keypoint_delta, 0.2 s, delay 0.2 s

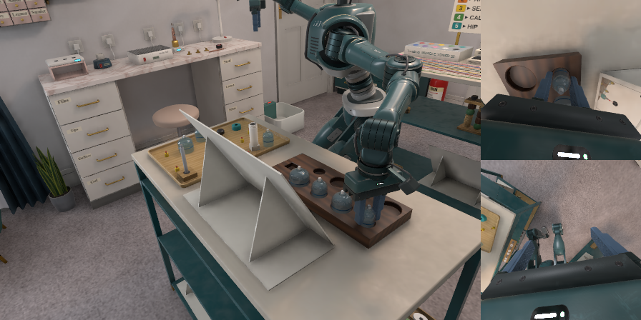R 61 221 1644, 0 100 0, 16 0 99, 110. L 249 506 573, 0 100 0, -96 0 -26, 33. Base. Camera 558, -4 50 87, 100 9 0

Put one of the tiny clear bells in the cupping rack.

R500500500 L500501500489500497511500503 B500500500
